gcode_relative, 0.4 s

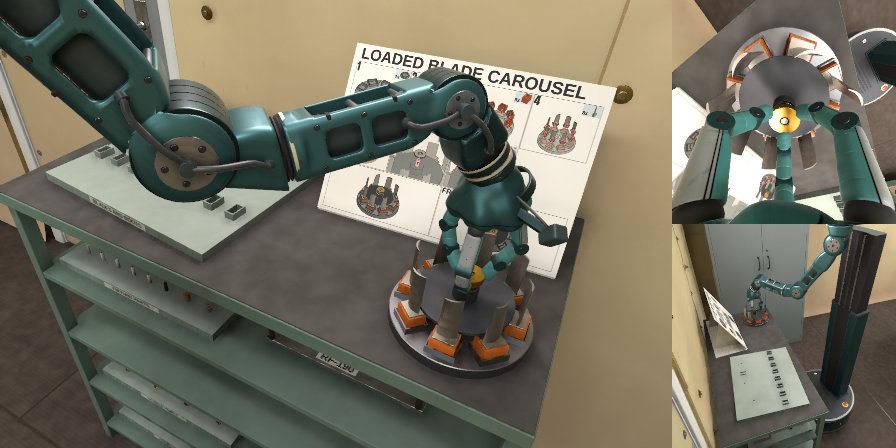R 357 -436 94, 0 0 -100, -32 95 0, 30, tips 0 -23 152, 21 12 152, -20 11 152. Base. Camera -165 -396 523, 77 22 -59, 30 -95 4

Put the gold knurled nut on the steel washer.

G91 G1 X-0.5 Y-0.5 Z-0.6 A1.9 B0.4 C-15.3 S15.3
